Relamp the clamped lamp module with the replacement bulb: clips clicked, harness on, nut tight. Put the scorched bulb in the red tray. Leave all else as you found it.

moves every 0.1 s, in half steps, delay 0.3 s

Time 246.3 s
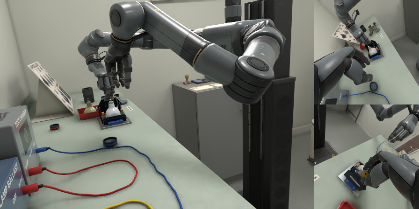C515 R444550502500600500572500431020t517529623i525566625m506565624r487540566e486503575 L472532444501600500557500418030t516477624i526430625m506429625r487459566e553528388

R502498499502594500500r500500497
R502500499500614500500r500500497e544474601
R502500500500616500500r500500497
R500500498500604500500
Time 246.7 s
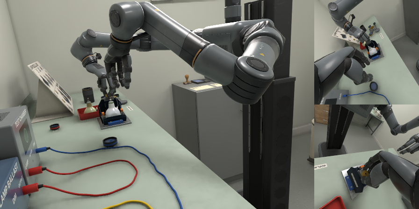C515 R444550502500600501569501428016t517531623i525565624m506563623r487540562e488502581 L472532444501600500557500418030t516477624i526430625m506429625r487459566e552528388

R500500498498594500500t504522492r500501498e540460548
R498500500498588501500
R498500500500584502500
R499500498500580500500r500501498
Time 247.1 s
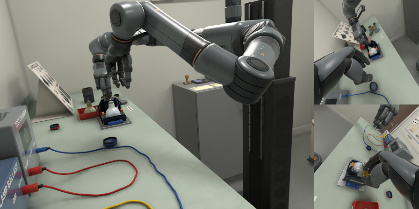C515 R445550502501600502494502400016t515531623i525564624m506563623r487540559e498494596 L472531444501600500557500418030t516477624i526430625m506429625r487459566e552528388

R499500498498582500500e506486501
R498500500500588500500
R498500500500592500500
R498500500500600500500e469500458
